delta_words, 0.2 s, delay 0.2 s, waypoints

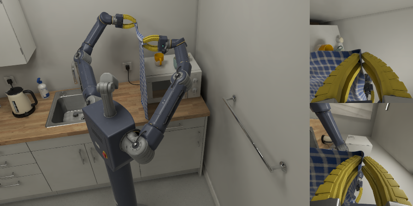R -108 631 1472, -99 -13 -4, 13 -99 -1, 1. L -179 627 1846, 97 21 15, 20 -98 3, 1. Camera 2176, -3 61 79, 100 5 0

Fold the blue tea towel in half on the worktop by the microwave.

R right 1 up 17 near 3 tipaway 0 close 1 L up 17 away 6 tipaway 0 close 1
